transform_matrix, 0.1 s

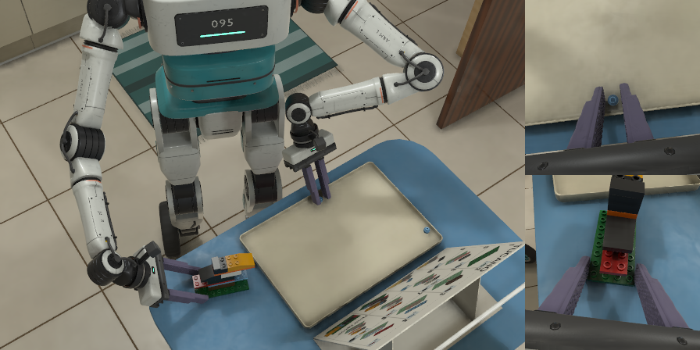R 549 -124 17, -5 73 -68, 100 7 0, 62. L 357 217 28, 44 21 -88, 42 -91 -1, 22. Base. Camera 1241 -133 1462, -56 12 -82, 18 98 3
right matrix: -0.046 0.998 -0.050 0.549 0.678 0.068 0.731 -0.124 0.733 0.000 -0.680 0.017; gripper: 0.062
left matrix: 0.798 0.415 0.436 0.357 0.361 -0.910 0.206 0.217 0.482 -0.007 -0.876 0.028; gripper: 0.022
base: 0.000 0.000 0.000

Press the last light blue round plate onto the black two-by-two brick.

right matrix: -0.046 0.998 -0.049 0.548 0.683 0.067 0.728 -0.125 0.729 0.000 -0.684 0.014; gripper: 0.052
left matrix: 0.798 0.416 0.436 0.358 0.361 -0.910 0.206 0.218 0.482 -0.007 -0.876 0.028; gripper: 0.018
